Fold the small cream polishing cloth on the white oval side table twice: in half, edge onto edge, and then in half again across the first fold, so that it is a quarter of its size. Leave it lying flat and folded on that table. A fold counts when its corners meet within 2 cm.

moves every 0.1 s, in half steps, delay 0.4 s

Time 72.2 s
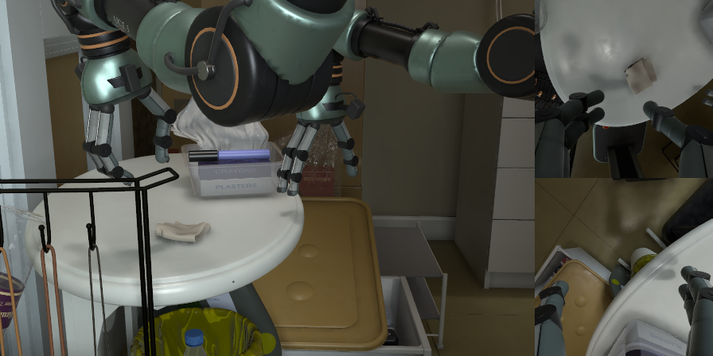C515 R521565501500600500425500433126t500425646i512574647m488574647e578514446 L459549456517597516570477567042t500530646i512471647m488471647e500509387

L521542541483478513500t500499500i500501500m500501500
L517542529488482509500t500496499i500503499m500503499
L510540514492490505500t500499500i500501500m500501500
L506536501t500496499i500503500m500504499
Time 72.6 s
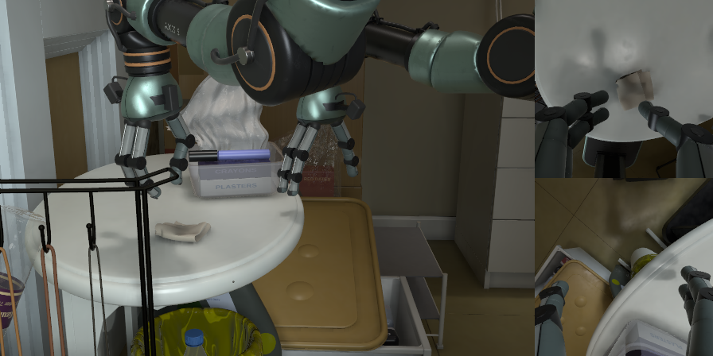C515 R521565501500600500425500433126t500425646i512574647m488574647e578515446 L464558465504600505558494581032t500525645i512475646m488476647e507505397

L502528497t500500501i500499500m500501500
L502520497t500497499i500502499m500503499
L501514498t500502501i500501501m500499501
L501510498i500501501
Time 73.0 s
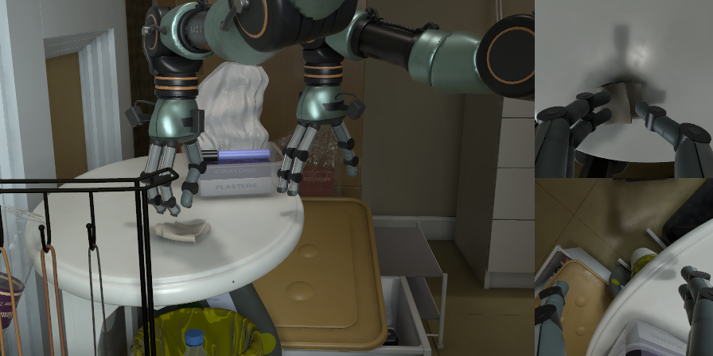C515 R521565501500600500425500433126t500425646i512574647m488574647e578515446 L468567472497600494547507588026t500522645i512478646m488479646e506494406

Lm500498501
hold
hold
Li500503501m500503501
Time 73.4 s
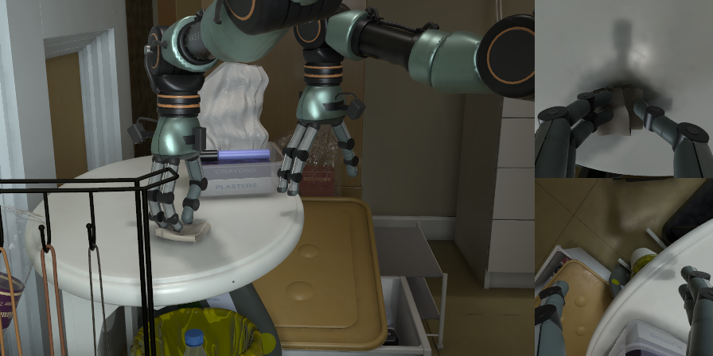C515 R521565501500600500425500433126t500425646i512574647m488574647e578515446 L468573472497600494547507588023t500520645i512479646m488481646e503491408

hold
hold
Li500503501m500503501
L503502495m500504500
Li500503501m500504500
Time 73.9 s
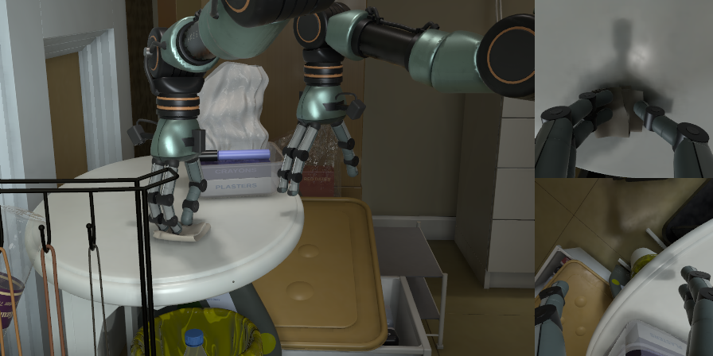C515 R521565501500600500425500433126t500425646i512574647m488574647e578514446 L468573473497600494547507588023t500520645i512480647m488480647e503490408

L503502495500500500500i500504500m500505499
Li500505499m500505499
Li500505499m500505499
Li500505499m500505499
Lm500504499
Li500504499
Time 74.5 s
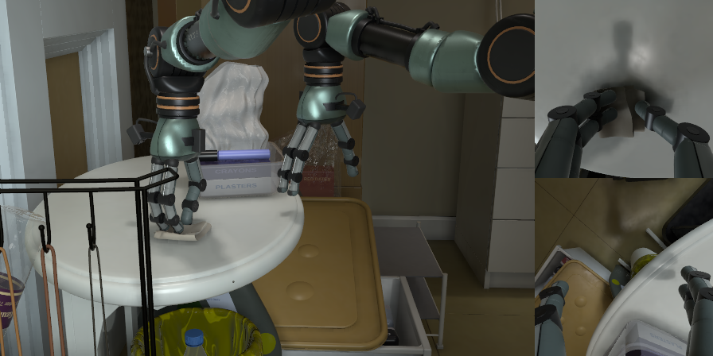C515 R521565501500600500425500433126t500425646i512574647m488574647e578514446 L467573473496600494547507588020t500522646i512483648m488486648e503490408

Li500504500
hold
Li500502500
hold
L503498495
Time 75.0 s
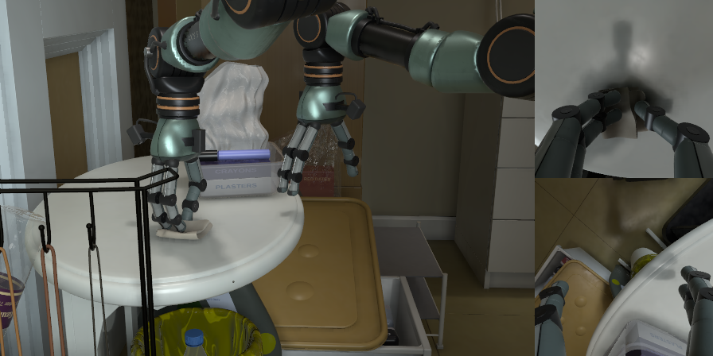C515 R521565501500600500425500433126t500425646i512574647m488574647e578514446 L467573473497600494547507588014t500521645i512489647m488491647e503490408

L503490495
L505482496500500500500
L504474498502500501500
L498466496504508500500
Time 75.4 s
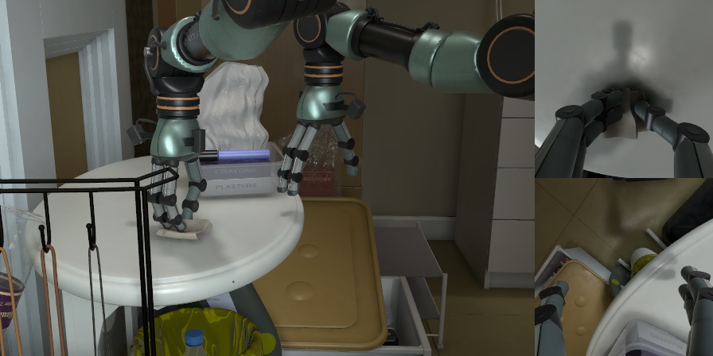C515 R521565501500600500425500433126t500425646i512574647m488574647e578514446 L467573473497600494547507588013t500521645i512491647m488492647e503490408

L492460495508518498500
L487456494510526495500
L484460495509530494500
L488470497505524496500
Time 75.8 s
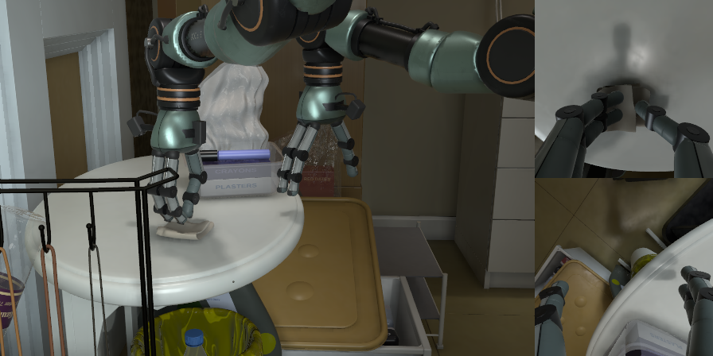C515 R521565501500600500425500433126t500425646i512574647m488574647e578515446 L468569473496600495548506588013t500522646i512492647m488492647e505494406

hold
hold
L500496496500500500500t500498500i500498500m500498500
L494486482505504496500t500503500i500485500m500485500
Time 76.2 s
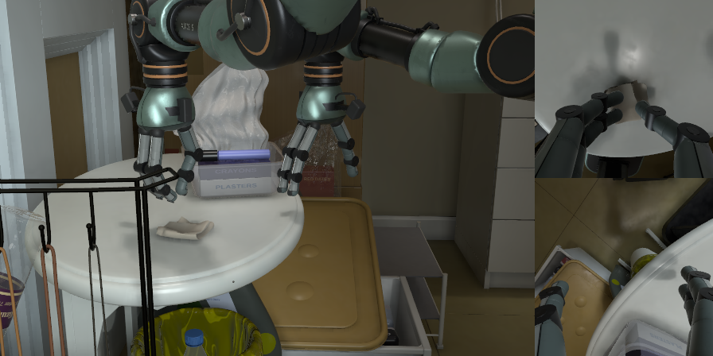C515 R521565501500600500425500433126t500425646i512574647m488574647e578515446 L465561472500600502564499577013t500522646i512492647m488492647e506499403

L488476467510506492500t500511500i500477500m500477500
L484468457512508489500i500479500m500479500
L484464454510508487500
L484462454511508486500
